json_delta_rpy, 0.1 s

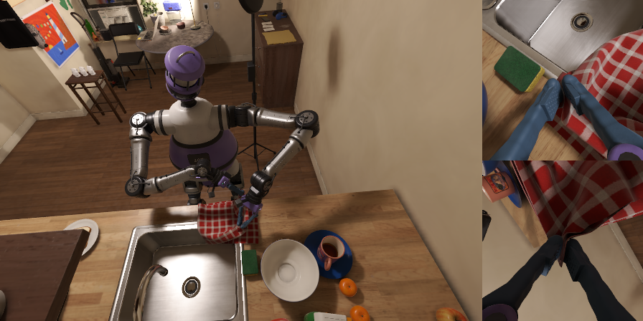R 392 212 115, 29 73 -61, -73 -25 -64, 2. L 551 211 118, 51 -45 -74, -66 -75 0, 2. Camera 925 240 1004, -63 -1 -78, 6 100 -6

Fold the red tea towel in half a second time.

{"right": {"position": {"x": -0.2, "y": 5.9, "z": -8.1}, "rotation": {"roll": 0.8, "pitch": -0.7, "yaw": 0.4}, "grip": 0.00}, "left": {"position": {"x": -0.3, "y": 4.8, "z": -7.2}, "rotation": {"roll": 0.1, "pitch": 0.2, "yaw": 0.3}, "grip": 0.00}}
